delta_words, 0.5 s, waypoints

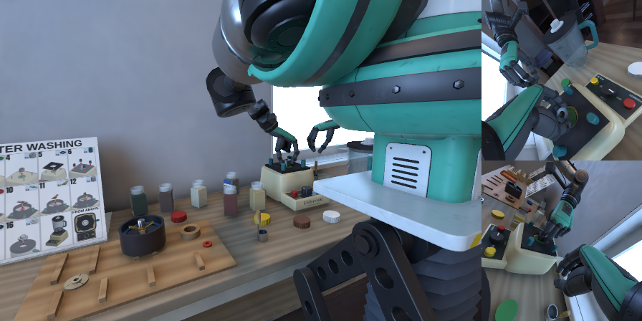R 305 193 942, -26 96 2, -96 -26 6, 10, tips 15 35 124, 21 59 125, 4 60 125, -12 60 122, -27 62 109. L 168 220 866, 0 100 0, -98 0 -20, 22, tips 15 -27 124, 24 -65 125, 6 -64 125, -10 -42 56, -22 -41 51. Base. Camera 343, -1 24 97, 100 3 0

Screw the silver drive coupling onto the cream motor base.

R open 1t500500500i500500500m500500500r500500500l500500500 L down 1 tipaway 0 open 16t500509500i500491500m500491500r500502502l500502502 B500500500
